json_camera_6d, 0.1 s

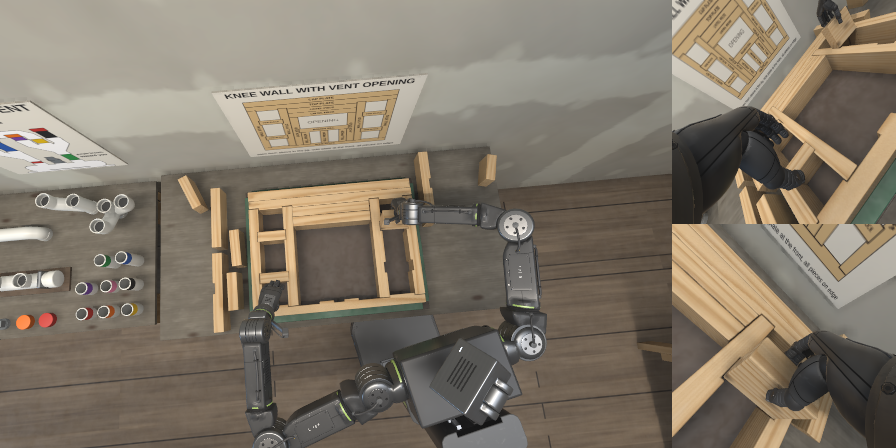R 221 -31 1343, 3 48 88, -13 -87 48, 32, tips 12 15 104, 17 60 105, 4 60 105, -11 59 103, -23 58 91. L -188 240 1188, 1 20 98, -20 96 -19, 48, tips 13 -9 104, 18 -70 105, 3 -69 105, -10 -70 102, -23 -72 92. Base. Camera 1460, 0 -20 -98
{"right": {"position": [0.221, -0.031, 1.343], "rotation": [-0.991, 0.131, -0.041, -0.134, -0.867, 0.480], "gripper": 0.032, "thumb": [0.012, 0.015, 0.104], "index": [0.017, 0.060, 0.105], "middle": [0.004, 0.060, 0.105], "ring": [-0.011, 0.059, 0.103], "little": [-0.023, 0.058, 0.091]}, "left": {"position": [-0.188, 0.240, 1.188], "rotation": [0.980, 0.194, -0.051, -0.201, 0.960, -0.195], "gripper": 0.048, "thumb": [0.013, -0.009, 0.104], "index": [0.018, -0.070, 0.105], "middle": [0.003, -0.069, 0.105], "ring": [-0.010, -0.070, 0.102], "little": [-0.023, -0.072, 0.092]}, "base": [0.000, 0.000, 0.000]}

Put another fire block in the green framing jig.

{"right": {"position": [0.221, -0.021, 1.345], "rotation": [-0.990, 0.134, -0.036, -0.139, -0.931, 0.337], "gripper": 0.017, "thumb": [0.013, 0.054, 0.088], "index": [0.017, 0.039, 0.098], "middle": [0.004, 0.052, 0.102], "ring": [-0.011, 0.055, 0.102], "little": [-0.023, 0.056, 0.092]}, "left": {"position": [-0.188, 0.240, 1.188], "rotation": [0.980, 0.194, -0.052, -0.201, 0.960, -0.195], "gripper": 0.048, "thumb": [0.013, -0.009, 0.104], "index": [0.017, -0.070, 0.105], "middle": [0.003, -0.070, 0.105], "ring": [-0.010, -0.071, 0.102], "little": [-0.023, -0.071, 0.092]}, "base": [0.000, 0.000, 0.000]}
